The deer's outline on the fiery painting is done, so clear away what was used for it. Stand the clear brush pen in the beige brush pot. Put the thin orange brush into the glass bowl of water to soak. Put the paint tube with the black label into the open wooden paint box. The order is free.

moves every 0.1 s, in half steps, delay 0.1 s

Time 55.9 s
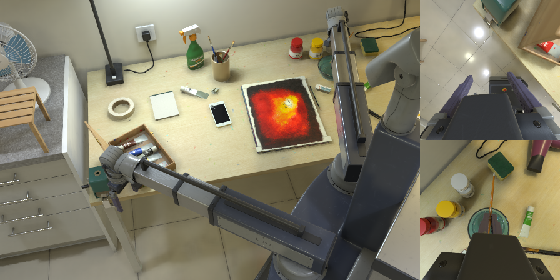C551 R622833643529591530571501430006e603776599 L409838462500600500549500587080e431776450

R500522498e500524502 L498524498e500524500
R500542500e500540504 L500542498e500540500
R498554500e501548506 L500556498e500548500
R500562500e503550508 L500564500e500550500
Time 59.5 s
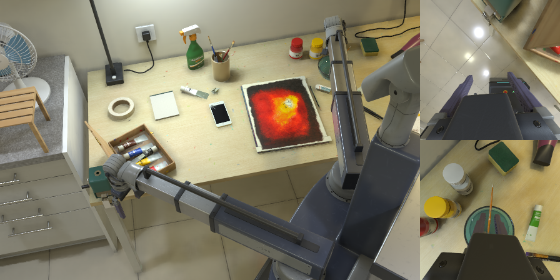C551 R622842643530590531571501430020e602785598 L409848462500600500549500587080e431785450

R500440500e498452502 L500438498e500452500
R500440500e498452502 L498438500e500452500
R500438498e498452500 L498436500e500452500
R500438498e498452498 L500436500e500452500
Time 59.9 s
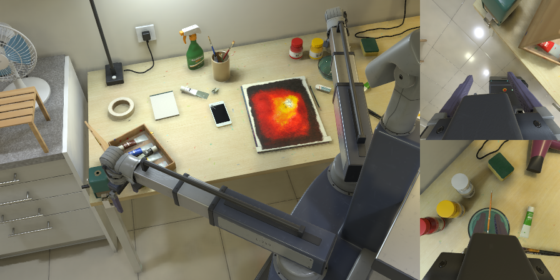C551 R622832643530590531571500430020e602775598 L409838462499600500549500587080e431775450

R498440498e498450500 L500436498e500450500
R500446500e502452504 L500444498e500452500
R500460500e505458507 L500456498e500458500
R500476498
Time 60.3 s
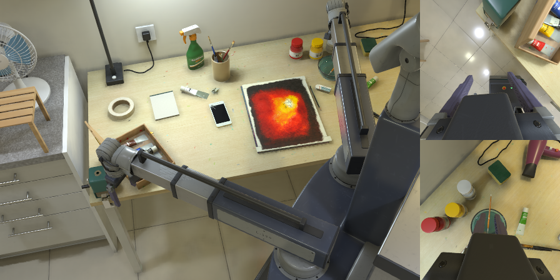C551 R622822643530590531571500430020e602765598 L409828462499600500549500587080e431765450

hold
hold
R500498500
hold
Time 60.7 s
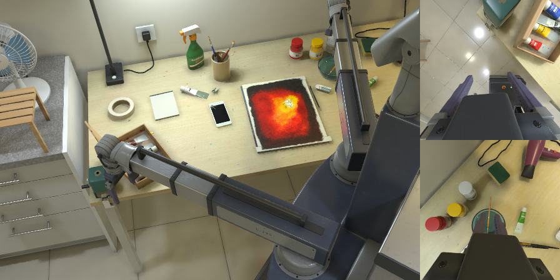C551 R622819643529591530571500430020e602762599 L409825462500600500549500587080e431762450

hold
R498498498500500500540
R498498498500500500540
R498498498500500500540
R500496500500500500540
R500496500500500500540
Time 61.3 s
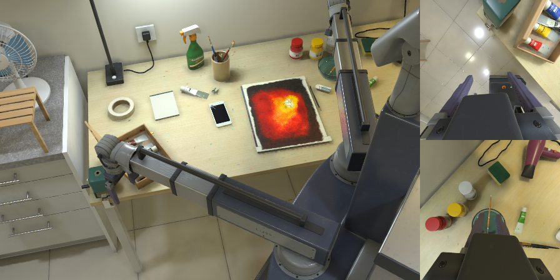C551 R622819643529591530571500430031e602762599 L409825462500600500549500587080e431762450

R500498498500500500540
R500498498500500500536
hold
hold
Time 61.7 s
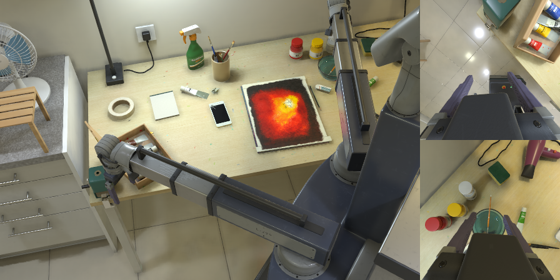C551 R622819643529591530571500430067e602762599 L409825462500600500549500587080e431762450

hold
hold
hold
hold
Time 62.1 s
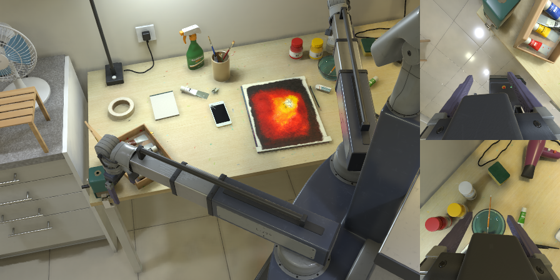C551 R622819643529591530571500430080e602762599 L409825462500600500549500587080e431762450

hold
hold
hold
hold
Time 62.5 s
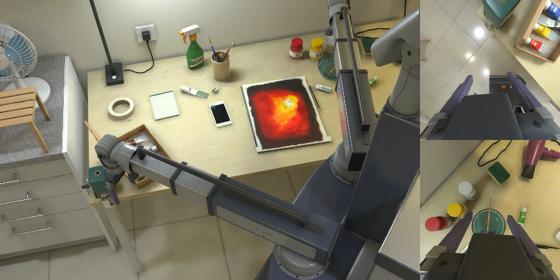C551 R622819643529591530571500430080e602762599 L409825462500600500549500587080e431762450

hold
hold
hold
hold
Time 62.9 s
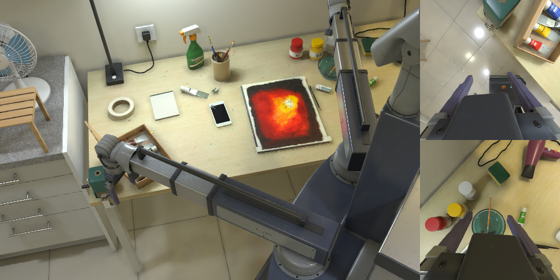C551 R622819643529591530571500430080e602762599 L409825462500600500549500587080e431762450

done
